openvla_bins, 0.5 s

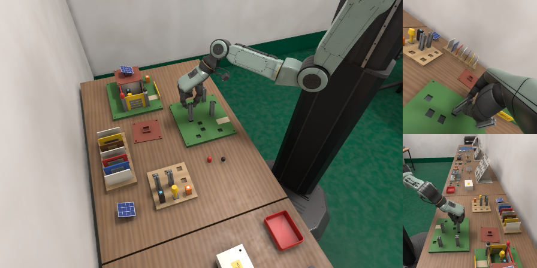R -46 -125 1122, -3 68 74, -96 19 -22, 3, tips 19 41 148, 21 72 150, 8 54 76, -13 51 67. Base. Camera 1675, 1 -66 -75

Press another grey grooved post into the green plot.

129 129 131 130 127 130 0 128 128 128 128 128 128 128 128 128 128 128 128 128 128 128
